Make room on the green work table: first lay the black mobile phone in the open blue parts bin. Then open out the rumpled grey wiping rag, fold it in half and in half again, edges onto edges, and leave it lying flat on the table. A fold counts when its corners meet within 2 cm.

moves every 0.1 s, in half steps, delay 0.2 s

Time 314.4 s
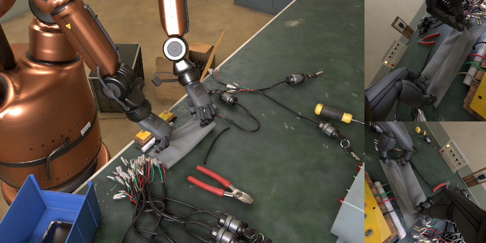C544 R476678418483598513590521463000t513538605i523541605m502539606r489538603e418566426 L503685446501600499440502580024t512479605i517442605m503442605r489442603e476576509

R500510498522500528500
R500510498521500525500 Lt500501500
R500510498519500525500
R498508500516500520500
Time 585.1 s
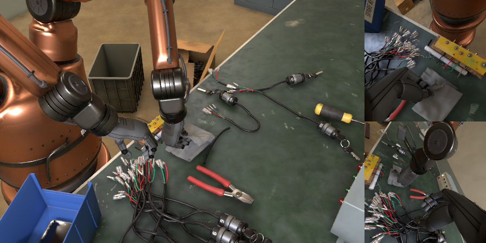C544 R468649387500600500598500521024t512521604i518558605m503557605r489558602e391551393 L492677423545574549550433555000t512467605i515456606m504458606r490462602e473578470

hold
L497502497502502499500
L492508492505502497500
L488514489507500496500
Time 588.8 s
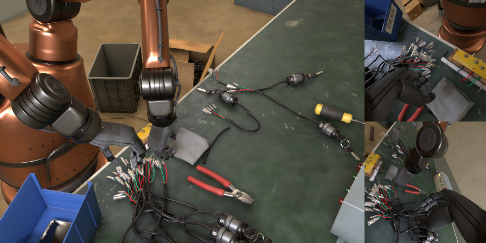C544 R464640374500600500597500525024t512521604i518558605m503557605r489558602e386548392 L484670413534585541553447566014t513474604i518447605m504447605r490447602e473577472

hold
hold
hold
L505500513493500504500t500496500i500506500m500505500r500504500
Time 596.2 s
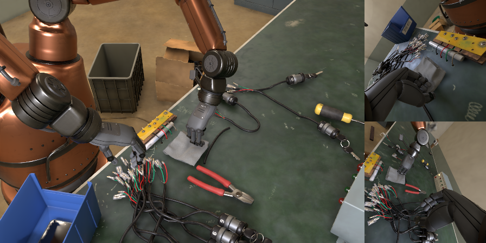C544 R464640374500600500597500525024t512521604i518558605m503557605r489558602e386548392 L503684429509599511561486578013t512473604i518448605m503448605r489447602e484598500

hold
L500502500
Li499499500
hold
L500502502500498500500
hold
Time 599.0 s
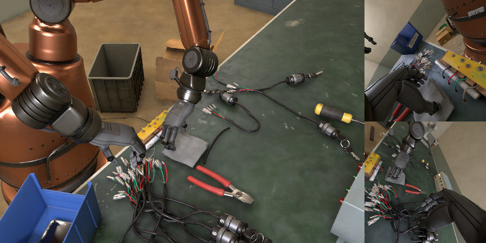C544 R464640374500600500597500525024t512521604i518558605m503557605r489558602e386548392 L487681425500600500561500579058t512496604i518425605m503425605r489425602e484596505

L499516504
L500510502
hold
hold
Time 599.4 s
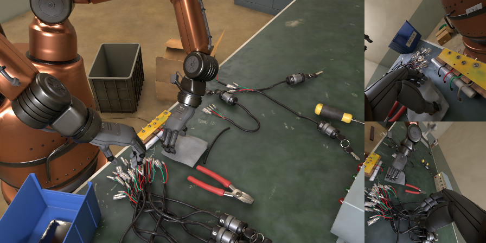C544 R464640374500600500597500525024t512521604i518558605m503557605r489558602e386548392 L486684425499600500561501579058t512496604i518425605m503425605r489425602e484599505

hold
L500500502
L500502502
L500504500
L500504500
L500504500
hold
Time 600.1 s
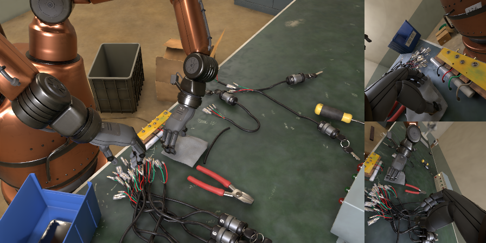C544 R464640374500600500597500525024t512521604i518558605m503557605r489558602e386548392 L486685425499600500561501579058t512496604i518425605m503425605r489425602e484599505

Lm501500500
Li499500501
Lm501500501
L501488502m500500501
L501464502502500499500
L506442508502494499500
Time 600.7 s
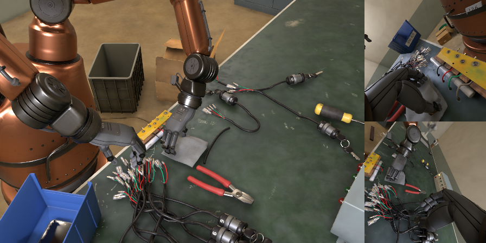C544 R464640374500600500597500525024t512521604i518558605m503557605r489558602e386548392 L486685425499600499561501579058t512496604i517425606m504425605r489425602e484599506

L512430519500488498500
L523430534500478500500
L531430544500470500500
L535434551500466500500
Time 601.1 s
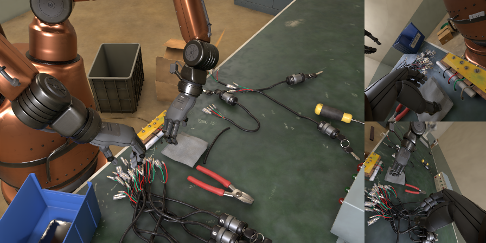C544 R464640374500600500597500525024t512521604i518558605m503557605r489558602e386548392 L489672428501600500556500583058t512496604i517425606m504425606r489425602e480588511

L536436556500466500500
L537446560502466500500
L535456562500466500500
L536464566500466500500
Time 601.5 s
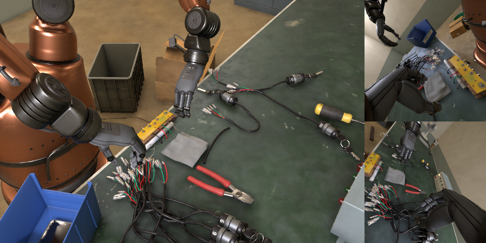C544 R464640374500600500597500525024t512521604i518558605m503557605r489558602e386548392 L496658440501600500534499594058t512496604i517425606m504425606r489425602e472576522

L536468568500466500500
L536470568500466500500
L536468566500466500500
L532472557500470500500
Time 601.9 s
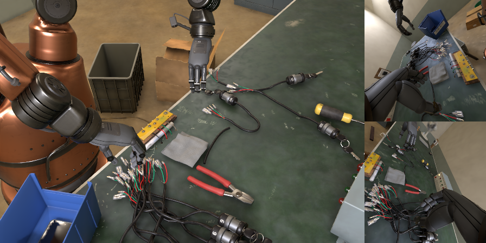C544 R464640374500600500597500525024t512521604i518558605m503557605r489558602e386548392 L504651454500600501508499600058t512496604i517425606m504425606r489425602e463568530

L525478545500478500500
L516486528500486500500
L507494512
hold
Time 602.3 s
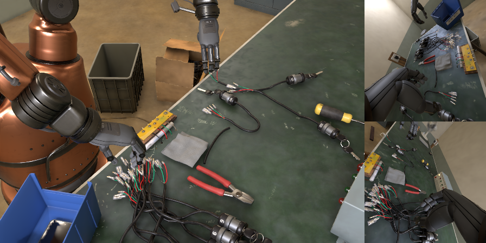C544 R464640374500600500597500525024t512521604i518558605m503557605r489558602e386548392 L510645465500600500489500599058t512496604i517425606m504425606r489425602e458564533

hold
hold
hold
hold
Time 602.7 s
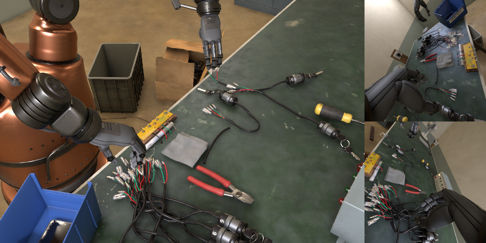C544 R464640374500600500597500525024t512521604i518558605m503557605r489558602e386548392 L511645466500600501487499599058t512496604i517425606m504425606r489425602e458564533

hold
hold
hold
hold
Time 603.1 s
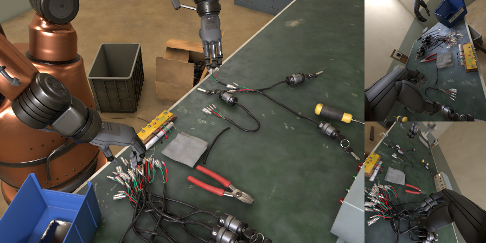C544 R464640374500600500597500525024t512521604i518558605m503557605r489558602e386548392 L511645466500600501487499599058t512496604i517425606m504425606r489425602e458564533

hold
hold
hold
hold
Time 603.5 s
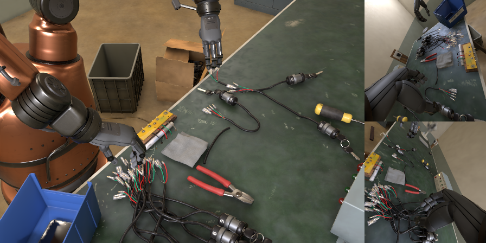C544 R464640374500600500597500525024t512521604i518558605m503557605r489558602e386548392 L511645466500600501487499599058t512496604i517425606m504425606r489425602e458564533

done
